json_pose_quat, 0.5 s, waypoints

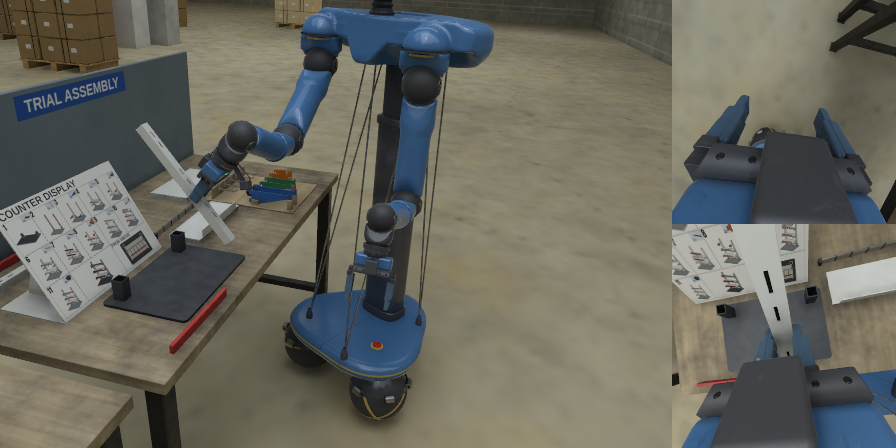R 689 -30 981, 30 -52 -80, -87 -50 0, 25. L 463 397 760, 31 14 -94, 51 -86 4, 94. Base. Camera 1378 1166 1537, -65 -63 -42, -71 70 4
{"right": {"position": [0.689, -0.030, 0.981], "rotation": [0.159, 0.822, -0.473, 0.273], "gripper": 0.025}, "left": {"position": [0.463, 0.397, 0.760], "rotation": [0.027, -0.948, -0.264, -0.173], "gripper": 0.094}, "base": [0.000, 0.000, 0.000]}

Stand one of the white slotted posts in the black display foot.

{"right": {"position": [0.712, -0.181, 0.966], "rotation": [0.335, 0.770, -0.362, 0.405], "gripper": 0.000}, "left": {"position": [0.462, 0.397, 0.761]}}
